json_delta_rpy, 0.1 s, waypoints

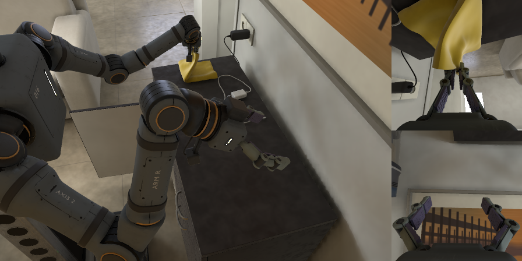R 598 -298 1265, 85 0 -53, -1 100 -1, 106. L 609 507 983, 18 59 -79, -95 30 1, 7. Camera 388 -619 1671, 13 67 -73, 98 -21 -1

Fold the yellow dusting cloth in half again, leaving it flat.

{"right": {"position": {"x": -0.5, "y": 0.4, "z": 0.4}}, "left": {"position": {"x": -31.9, "y": -2.4, "z": 9.3}, "rotation": {"roll": 0.2, "pitch": -0.1, "yaw": -0.5}, "grip": 0.04}}
